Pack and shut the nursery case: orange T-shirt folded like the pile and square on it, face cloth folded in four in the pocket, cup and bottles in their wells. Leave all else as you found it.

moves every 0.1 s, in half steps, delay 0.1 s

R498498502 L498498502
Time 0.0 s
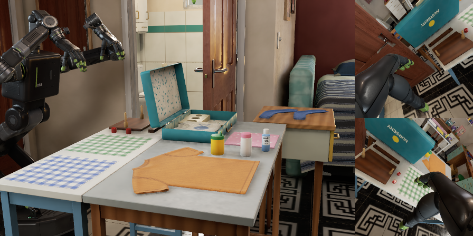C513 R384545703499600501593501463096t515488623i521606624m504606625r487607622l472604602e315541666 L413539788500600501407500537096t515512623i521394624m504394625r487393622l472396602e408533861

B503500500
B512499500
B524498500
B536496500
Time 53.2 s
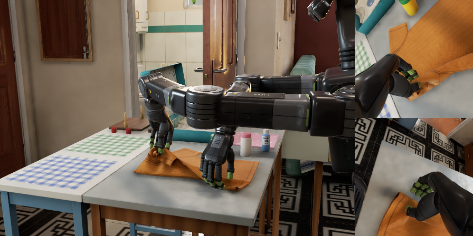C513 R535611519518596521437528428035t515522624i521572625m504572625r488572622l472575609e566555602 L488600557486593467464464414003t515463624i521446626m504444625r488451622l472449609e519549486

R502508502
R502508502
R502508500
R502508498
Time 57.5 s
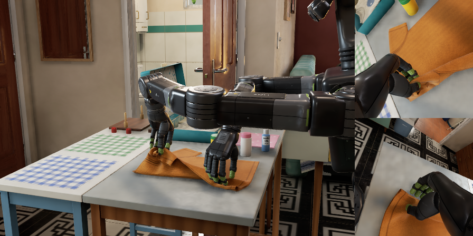C513 R538609522510599511435514426029t515525624i521569625m504569625r488569622l472571609e571557611 L488600557486593467464464414003t515463624i521446626m504444625r488451622l472449609e519549486

R509496507489502509500t500496500i500503500m500503500r500503500l500503500
R509500509489500509500r500502500
R509504509489500509500
R509506509489500509500
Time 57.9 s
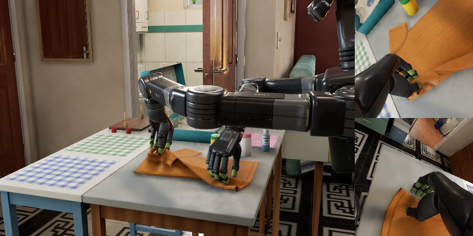C513 R539610524503600503434504425035t515522624i521572625m504572625r488573622l472574609e576560617 L488600557486593467464464414003t515463624i521446626m504444625r488451622l472449609e519549486

R509508505491500509500
R504512504
R504514500
R504516500500500500500
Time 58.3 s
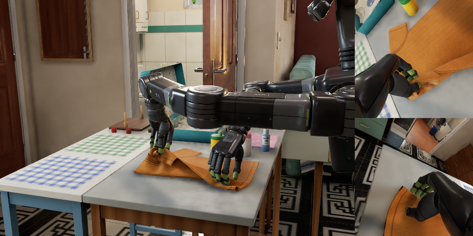C513 R540612525499600499434499425036t515521624i521572625m504572625r488573622l472574609e579564619 L488600557486593467464464414003t515463624i521446626m504444625r488451622l472449609e519549486

R504512500
hold
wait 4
R500498498
hold
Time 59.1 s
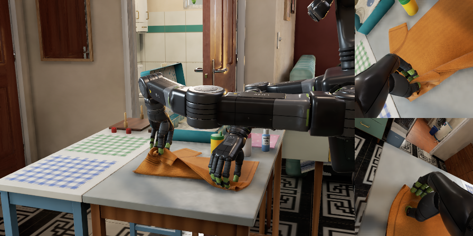C513 R540614525499600499434499425036t515521624i521572625m504572625r488573622l472574609e579565619 L488600557486593467464464414003t515463624i521446626m504444625r488451622l472449609e519549486

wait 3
R502502500
R502506500
R502508500
R502508498
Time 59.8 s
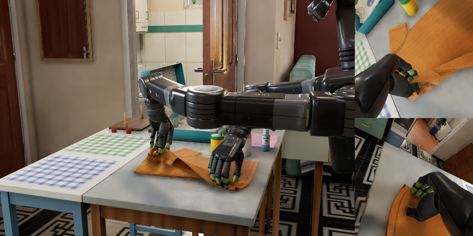C513 R540614524499600499434499425036t515521624i521572625m504572625r488573622l472574609e579565619 L488600557486593467464464414003t515463624i521446626m504444625r488451622l472449609e519549486

hold
Rt500500501
R500506500
hold
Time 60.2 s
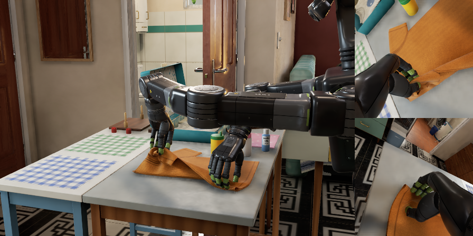C513 R540614524499600499434499425036t515521624i521572625m504572625r488573622l472574609e579565619 L488600557486593467464464414003t515463624i521446626m504444625r488451622l472449609e519549486

R502506500
Rt500503499r500496500l500497500
R504506502t500507499i500498500m500499500r500495500l500495500
R504504504t501511498i500496500m500498500
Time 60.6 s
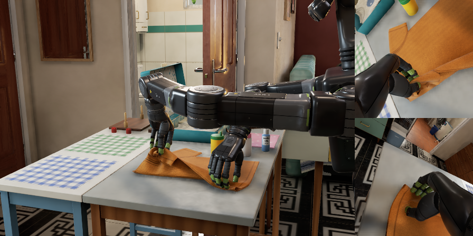C513 R540614524500600499434499425035t515522624i521572625m504572625r488570622l472572609e579565619 L488600557486593467464464414003t515463624i521446626m504444625r488451622l472449609e519549486

R504504504t501512498i500495500
R504504502t501510498i500496499m500497499r500498500
R504504502t501507499i500496500m500497500r500497500l501498500
R506504501i500497499l501497500
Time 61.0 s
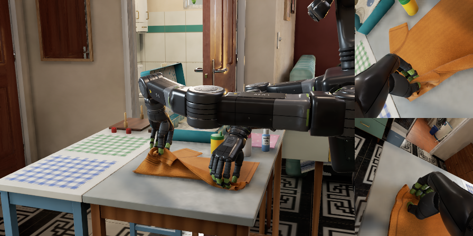C513 R540615525499600499434499425020t516533622i521566624m504569624r488567622l472569609e579565620 L488600557486593467464464414003t515463624i521446626m504444625r488451622l472449609e519549486

R506504503t500503500m500498500r500498500
Rt500504500i500497500m500497500r500497500l500497500
R504506502i500498500
R506506501i500497500m500497500l500498500
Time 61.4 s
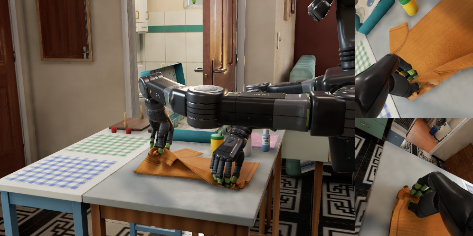C513 R541615526499600499434498425013t516537622i521564624m504566624r488564622l473565609e580566620 L488600557486593467464464414003t515463624i521446626m504444625r488451622l472449609e519549486

R506506503t500503499i500497499m500497500r500497500l500497500
Rt500503499m500497500
Ri500497500
R504506500i500498500
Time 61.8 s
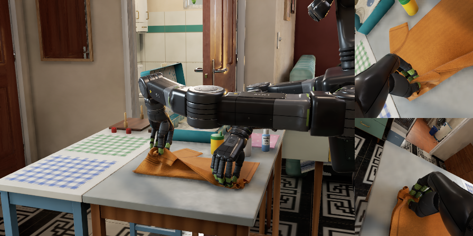C513 R541615526499600499434498425008t516539622i521561624m504563624r488561622l472562609e580566621 L488600557486593467464464414003t515463624i521446626m504444625r488451622l472449609e519549486

Rt500502500m500499500r500499500l500499500
Ri500498500m500498500r500498500
R502498500500500500500t500503500l500499500
R502500500i500497499l500499500
R504504500t500503499i500497499m500498500r500498500l500498500
Rt500504499i500497499m500498500
R504504500
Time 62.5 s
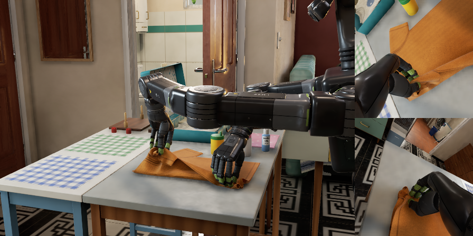C513 R541615526498600498434498425005t516540622i521560624m504561624r488559622l472560609e581566621 L488600557486593467464464414003t515463624i521446626m504444625r488451622l472449609e519549486

Rt500503499
Rt500503499i500497500m500498500r500499500l500499500
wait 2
R504504500t500504499i500496499m500498500r500499500l500499500
R504502500
Rr500498500
Rt500505499m500498499
R502502500l500499500
Rm500497499
Ri500496499
Rt500505498
Rr500499499
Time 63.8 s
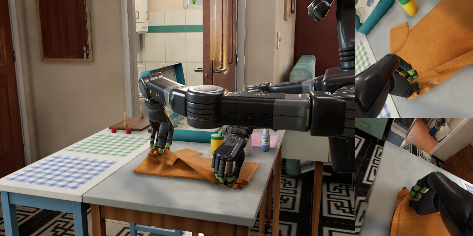C513 R541614526498600498434498425003t516541622i521559625m504559625r487555621l472557609e581566621 L488600557486593467464464414003t515463624i521446626m504444625r488451622l472449609e519549486

Rl500499500
hold
Ri499495499r500499500
R504498500
R504490502498500500500
R504480502496500502500t500506498
R502476504496500504500
R504476504494500505500
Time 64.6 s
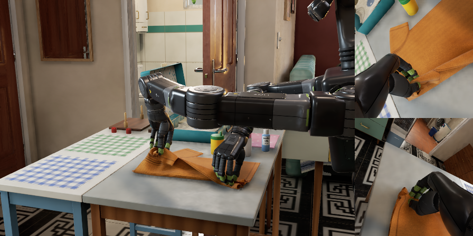C513 R541612526498600497434496425003t516541623i520558625m504559624r487555622l472556609e582565622 L488600557486593467464464414003t515463624i521446626m504444625r488451622l472449609e519549486

R507476505493500505500
R509478509493500507500
R509482511491500509500m500497499
R514486513491500509500
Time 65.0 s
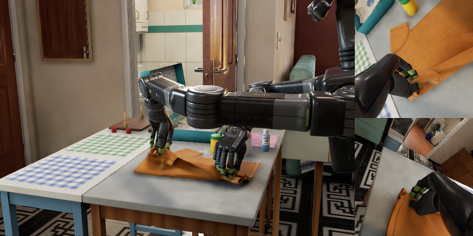C513 R542608528493599492434490425003t516541622i520558625m504559624r487555622l472556609e586565626 L488600557486593467464464414003t515463624i521446626m504444625r488451622l472449609e519549486

R516488512491500507500
R515490510491500507500
R511494511491500507500
R509496509493500507500r500499500
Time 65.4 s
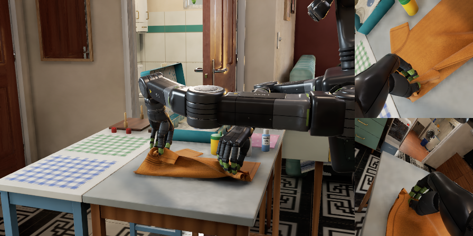C513 R545606530488598485435481426003t516541622i520558625m504558624r487555622l472556609e592567631 L488600557486593467464464414003t515463624i521446626m504444625r488451622l472449609e519549486

hold
hold
R502498498
hold
R502498500
